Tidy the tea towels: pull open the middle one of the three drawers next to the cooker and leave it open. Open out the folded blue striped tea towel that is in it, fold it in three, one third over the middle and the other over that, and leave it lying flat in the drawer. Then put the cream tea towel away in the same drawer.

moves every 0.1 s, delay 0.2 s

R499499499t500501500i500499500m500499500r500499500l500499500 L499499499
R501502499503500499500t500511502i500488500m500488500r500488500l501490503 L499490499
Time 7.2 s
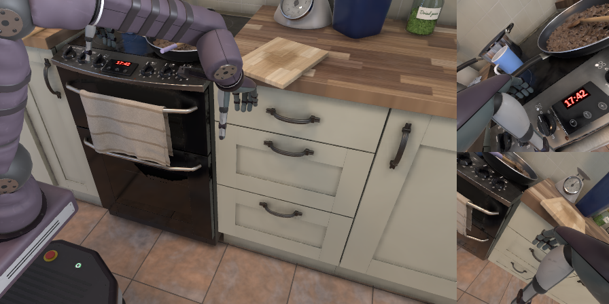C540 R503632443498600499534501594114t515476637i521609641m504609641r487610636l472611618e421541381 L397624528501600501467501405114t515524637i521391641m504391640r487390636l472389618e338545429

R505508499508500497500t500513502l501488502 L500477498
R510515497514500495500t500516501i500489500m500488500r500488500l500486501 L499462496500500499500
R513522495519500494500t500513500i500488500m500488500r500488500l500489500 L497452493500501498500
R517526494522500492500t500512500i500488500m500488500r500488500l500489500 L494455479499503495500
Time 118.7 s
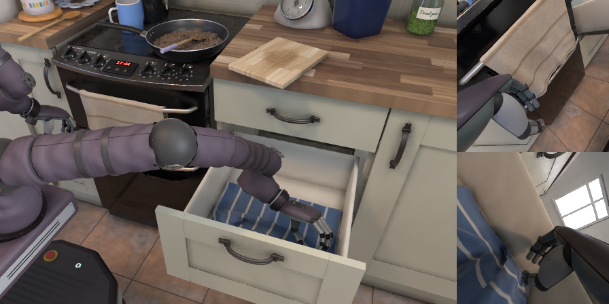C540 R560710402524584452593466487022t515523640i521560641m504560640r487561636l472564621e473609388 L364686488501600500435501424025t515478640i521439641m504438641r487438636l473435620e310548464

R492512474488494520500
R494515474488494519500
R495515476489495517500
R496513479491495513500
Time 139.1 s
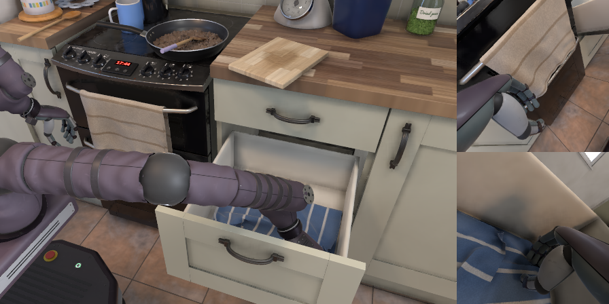C540 R555726393500600500579500439028t515516639i521560640m504558640r488560636l473562621e472615370 L364686488501600500435501424025t515478640i521439641m504438641r487438636l473435620e310548464

Ri500496500m500495500r500495500l500495500
Ri500496500m500495500r500495500l500495500
Ri500496500m500495500r500495500l500495500
Ri500496500m500495500r500495500l500495500
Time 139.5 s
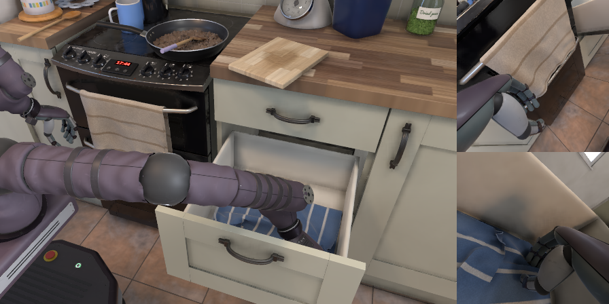C540 R555726393500600500579500439023t515516639i521555640m504552640r488553636l473555621e472615370 L364686488501600500435501424025t515478640i521439641m504438641r487438636l473435620e310548464

Ri500496500m500495500r500495500l500495500
Ri500496500m500495500r500495500l500495500
Ri500496500m500496500r500495500l500495500
Ri500496500
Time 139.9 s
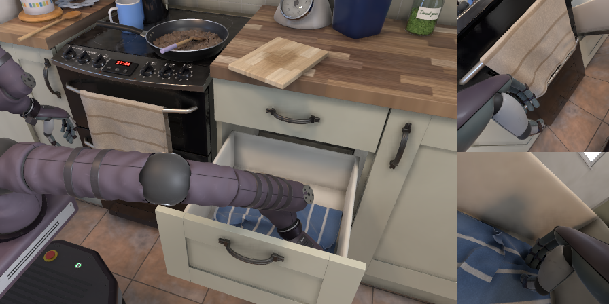C540 R555726393500600500579500439017t515516639i521550640m504545641r487546636l473549621e472615370 L364686488501600500435501424025t515478640i521439641m504438641r487438636l473435620e310548464

Ri500496500
Ri500496500
R499498500t500509499i500499499m500498499
R499495500t501522496i499493496m501495497
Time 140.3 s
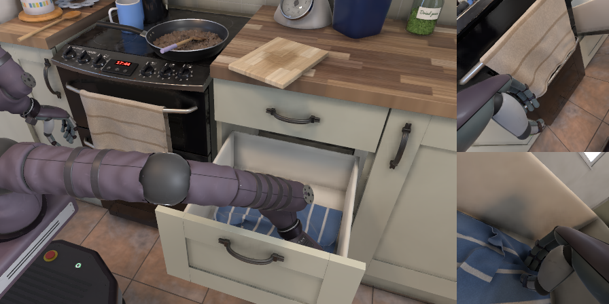C540 R555726393500600500579500439013t515516639i521544640m504542641r487542636l473545621e472615370 L364686488501600500435501424025t515478640i521439641m504438641r487438636l473435620e310548464

R499491500t503533492i498488493m501492496
R500484502499499500500t503531490i497485493m501493496
R501479503498497499500t503530490
R503476505496494498500t503530489i496484492
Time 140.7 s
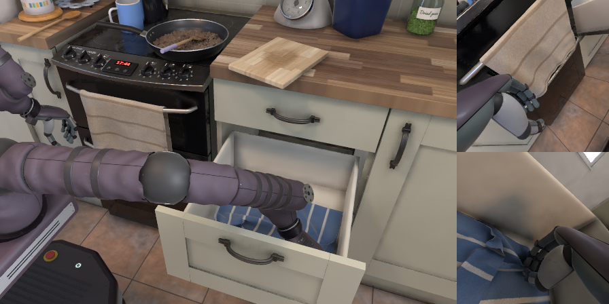C540 R555725393500600499579499439000t515528638i522542639m504540640r488542636l473544621e472614370 L364686488501600500435501424025t515478640i521439641m504438641r487438636l473435620e310548464

R504474507494492497500t503531488i495483491
R504475507493491497500
R504476507494491497500
R503483505495493498500t503531488
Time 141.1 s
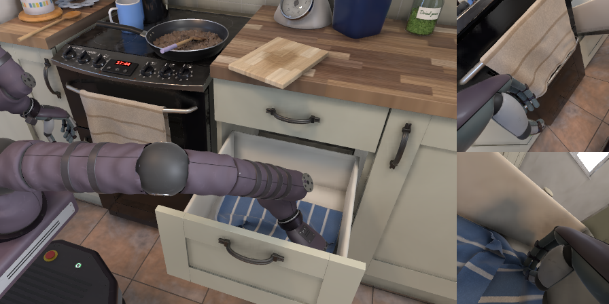C540 R557717395503600494583494445000t515529639i521542640m505540640r488542636l473544621e472607371 L364686488501600500435501424025t515478640i521439641m504438641r487438636l473435620e310548464

R502489502
hold
hold
hold
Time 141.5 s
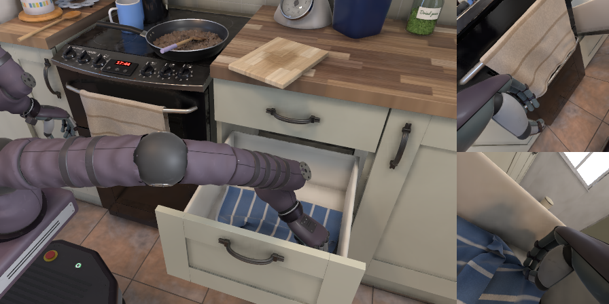C540 R558713396505599490586491451000t516529639i522542640m505541640r488542636l473544621e471605372 L364686488501600500435501424025t515478640i521439641m504438641r487438636l473435620e310548464

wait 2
R501492511501499498500
R503486523501498497500
R505482535502497496500
R507483540501497496500
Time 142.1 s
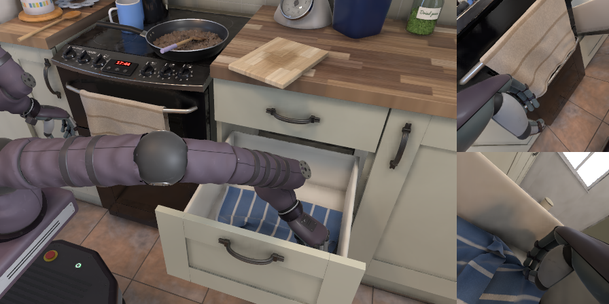C540 R558712397506599490587490451000t516529639i522542640m505541640r488542636l473544621e471604372 L364686488501600500435501424025t515478640i521439641m504438641r487438636l473435620e310548464

R509487543
R511492545501498498500e505515524
R512498545
R513503544502498498500
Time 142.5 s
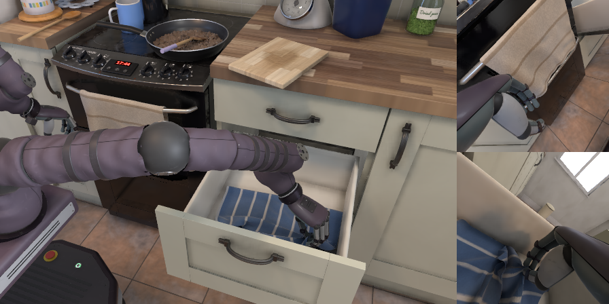C540 R561707411510599492588487454000t516529639i522542640m505541640r488542636l473544621e472605380 L364686488501600500435501424025t515478640i521439641m504438641r487438636l473435620e310548464

R513509542504497498500
R512513538505496497500
R511518534505496497500
R510520529505496497500
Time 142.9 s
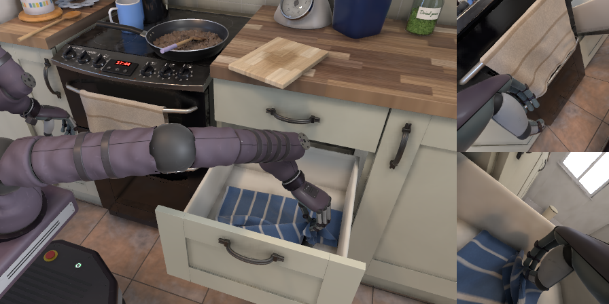C540 R565709425511599495589488456000t516529639i522542640m505541640r488542636l473544621e474612388 L364686488501600500435501424025t515478640i521439641m504438641r487438636l473435620e310548464

R507521523
R505520517503498498500
R503520513
R502520510
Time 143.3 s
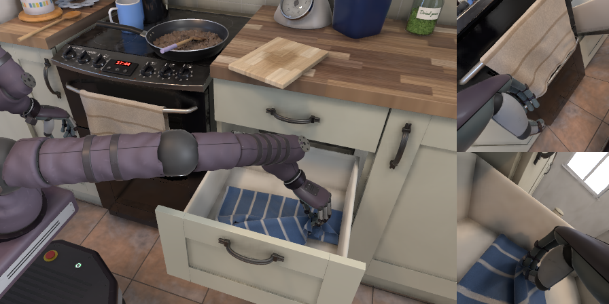C540 R568716433513599500590488458000t516529639i522542640m505541640r488542636l473544621e474620394 L364686488501600500435501424025t515478640i521439641m504438641r487438636l473435620e310548464

R501514507
R500508503
hold
hold
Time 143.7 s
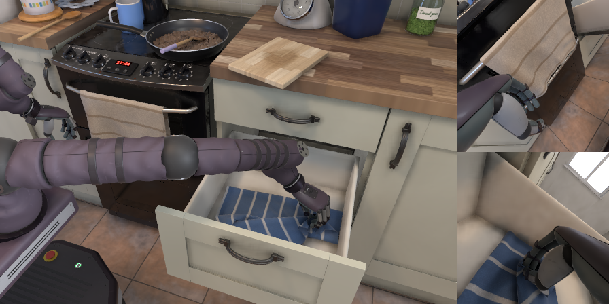C540 R569721436514599500590487458000t516529639i522542640m505541640r488542636l473544621e474625397 L364686488501600500435501424025t515478640i521439641m504438641r487438636l473435620e310548464

hold
hold
Rt502528490i497486492m499495496r500502500l500502500
Rt501514496i499500497m499506499r499510500l499510501
Rt500497500i501515500m500512500r499520501l500515500
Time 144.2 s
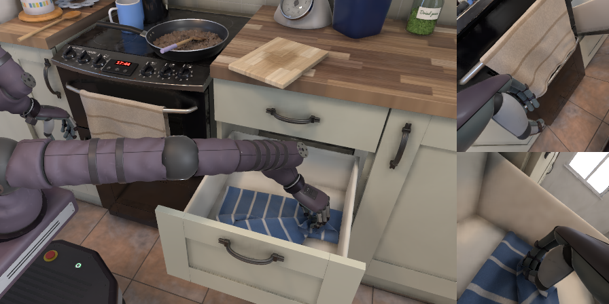C540 R569722436514599501590487459000t515529639i520543640m505541640r488543636l473545621e474625397 L364686488501600500435501424025t515478640i521439641m504438641r487438636l473435620e310548464

Rt501490501i503516500m500517500r500514500l500517500
Rt500486502i501517501m500516501r501510499
Rt500493501i500508501m500511501r501505499l500507500
Ri500502500m500505501
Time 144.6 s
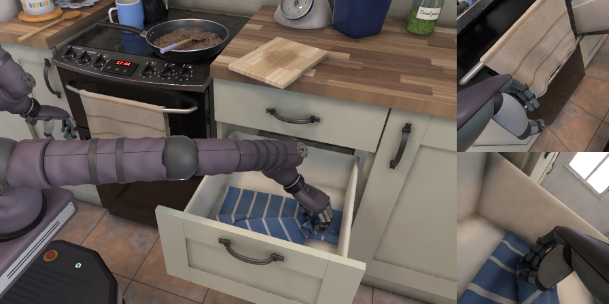C540 R569722436514599501590487459018t515524639i521559640m504556639r487560636l472562621e474625397 L364686488501600500435501424025t515478640i521439641m504438641r487438636l473435620e310548464

hold
R499494500
R499487500
R497479499500499500500
R495474497499499500500
